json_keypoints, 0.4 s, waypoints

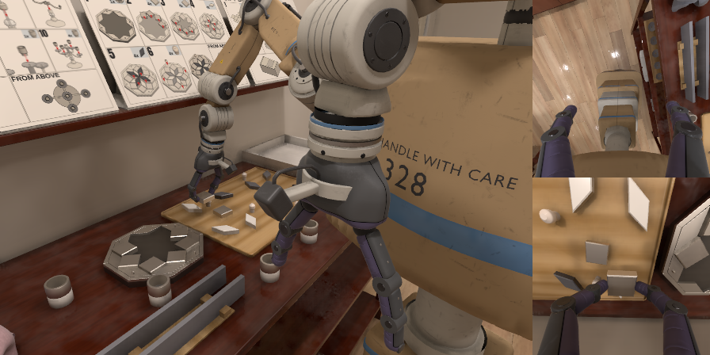R 77 -641 840, 6 -25 -97, 98 21 0, 37, tips 0 -27 146, 0 27 146. L 284 -32 1032, 0 0 -100, 0 -100 0, 126, tips 0 75 146, 0 -74 147. Base. Camera 513 140 1276, -59 -70 -40, -77 64 1
{"right": {"points": [70.2, -611.0, 956.4, 49.2, -647.1, 840.4, 104.6, -635.4, 840.5], "thumb": [0.0, -26.6, 146.0], "index": [0.0, 26.7, 146.5]}, "left": {"points": [283.6, -31.9, 1152.2, 283.5, -104.7, 1032.0, 283.5, 41.4, 1032.3], "thumb": [0.0, 74.6, 146.0], "index": [0.0, -74.1, 146.5]}, "base": [0.0, 0.0, 0.000]}

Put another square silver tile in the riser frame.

{"right": {"points": [178.0, -599.1, 950.3, 165.1, -633.7, 834.3, 205.6, -624.0, 834.3], "thumb": [0.0, -19.7, 144.1], "index": [0.0, 16.2, 143.6]}, "left": {"points": [283.9, -32.0, 1152.1, 283.6, -104.7, 1031.8, 283.6, 41.4, 1032.3]}}
